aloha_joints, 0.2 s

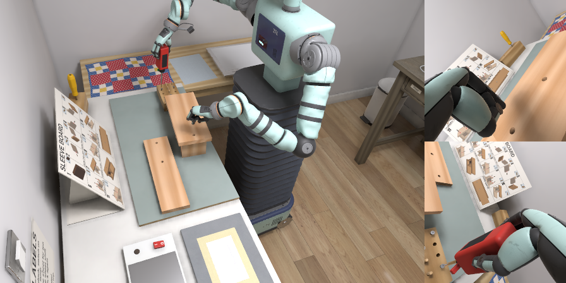R joints 47 82 -44 129 79 -73 61, 433 -261 1111, 7 -9 -99, 93 37 3, 34, tips 19 13 104, 15 61 105, 2 59 105. L joints 15 29 -20 124 56 -75 31, 435 111 1030, 23 -26 -94, -80 51 -33, 0, tips 18 -37 68, 14 -40 104, 5 -37 62. Torso joints 369. Base. Camera 800 982 1867, -33 -63 -70, -91 41 5
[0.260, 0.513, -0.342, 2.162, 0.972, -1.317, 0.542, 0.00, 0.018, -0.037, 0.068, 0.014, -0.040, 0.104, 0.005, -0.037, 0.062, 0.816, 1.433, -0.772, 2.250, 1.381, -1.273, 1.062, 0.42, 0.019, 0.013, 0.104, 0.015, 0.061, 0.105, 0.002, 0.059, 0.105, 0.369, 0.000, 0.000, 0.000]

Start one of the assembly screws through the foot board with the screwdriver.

[0.259, 0.513, -0.342, 2.162, 0.972, -1.316, 0.542, 0.00, 0.018, -0.037, 0.068, 0.015, -0.039, 0.104, 0.005, -0.037, 0.062, 0.820, 1.437, -0.770, 2.250, 1.389, -1.275, 1.061, 0.24, 0.019, 0.063, 0.079, 0.017, 0.028, 0.090, 0.004, 0.040, 0.097, 0.369, 0.000, 0.000, 0.000]
